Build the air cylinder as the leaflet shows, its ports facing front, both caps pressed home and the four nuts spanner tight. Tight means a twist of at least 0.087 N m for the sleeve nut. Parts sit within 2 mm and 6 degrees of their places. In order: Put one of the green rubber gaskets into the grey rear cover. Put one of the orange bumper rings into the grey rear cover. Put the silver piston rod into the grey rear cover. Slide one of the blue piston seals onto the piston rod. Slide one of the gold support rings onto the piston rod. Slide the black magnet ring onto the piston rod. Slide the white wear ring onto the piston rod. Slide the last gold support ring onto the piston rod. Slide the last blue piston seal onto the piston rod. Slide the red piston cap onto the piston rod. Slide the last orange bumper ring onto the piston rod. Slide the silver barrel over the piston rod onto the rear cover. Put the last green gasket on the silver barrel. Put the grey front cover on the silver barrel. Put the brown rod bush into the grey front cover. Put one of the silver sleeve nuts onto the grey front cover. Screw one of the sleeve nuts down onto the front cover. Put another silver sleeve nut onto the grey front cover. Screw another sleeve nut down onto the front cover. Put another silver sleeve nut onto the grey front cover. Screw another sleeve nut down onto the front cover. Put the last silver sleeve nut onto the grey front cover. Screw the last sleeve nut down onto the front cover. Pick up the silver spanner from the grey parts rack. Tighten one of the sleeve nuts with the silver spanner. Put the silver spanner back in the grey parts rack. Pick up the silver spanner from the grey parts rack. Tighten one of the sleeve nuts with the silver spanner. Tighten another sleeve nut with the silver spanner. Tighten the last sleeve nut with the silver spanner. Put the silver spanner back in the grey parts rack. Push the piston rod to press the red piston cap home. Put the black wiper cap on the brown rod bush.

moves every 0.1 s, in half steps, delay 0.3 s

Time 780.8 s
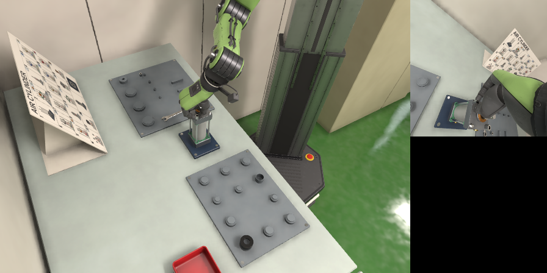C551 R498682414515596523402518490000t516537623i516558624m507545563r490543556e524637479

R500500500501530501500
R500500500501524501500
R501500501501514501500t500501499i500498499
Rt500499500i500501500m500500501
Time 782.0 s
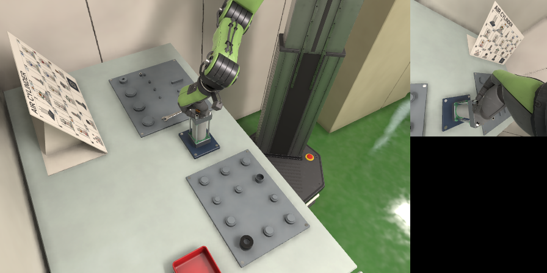C551 R498682414522596518404518523003t515534623i516560624m507544568r490541560e525637473

Rt500499500
Ri499500500r500500501
R500500500500494500500
R500500500499484499500
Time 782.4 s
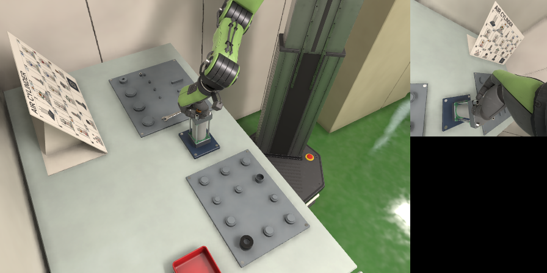C551 R498682414522596518404518523008t515531624i516564625m506543573r490540565e525637473

R501500499497476500500
R503498500497470500500
R503500500500466500500
R501500499500466500500
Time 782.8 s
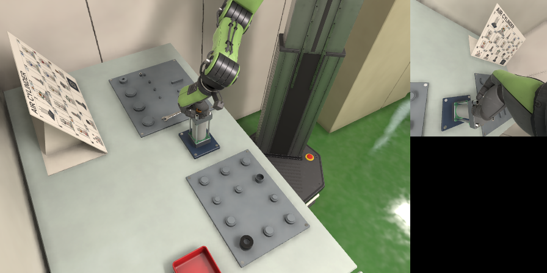C551 R498682414521596519403518516008t515530624i515563625m506543574r490540566e525637475

R503500497500466500500
R503500497501466501500
R503500500501466501500
R503500500501466501500
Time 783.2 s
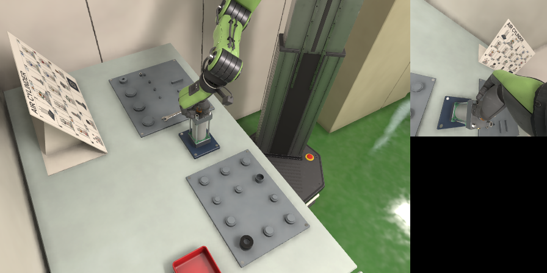C551 R498682414516596523402518492008t515530624i515563625m506543574r490540566e524637479

R503500500503466503500
R501500499503466503500
R503500497502468504500
R504500498502468504500t500501500i500498500
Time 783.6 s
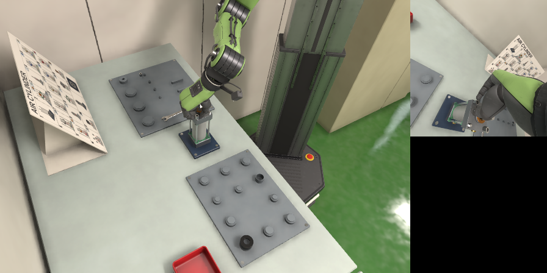C551 R498682414509596527406517471008t515530624i515563625m506543574r490540566e524638483

R504500498503472503500t500503499i500497499
R503502500503478503500t500501500i500499500
R501502499501488501500t500502500i500498500
Rt500506499i501494499m500500498r500500498
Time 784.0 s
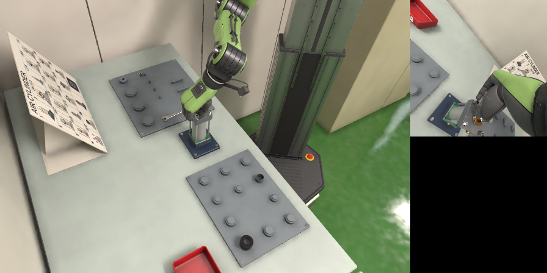C551 R498682414499595530416515448007t515531624i515562625m506543574r490540566e524638487

R500500500t501511497i502488496m500500497r500500497
Rt501508498i502491497m500500497r500500497
Rt501508497m500500497r500500497
Rt501509497i501492497m500500497r500500497
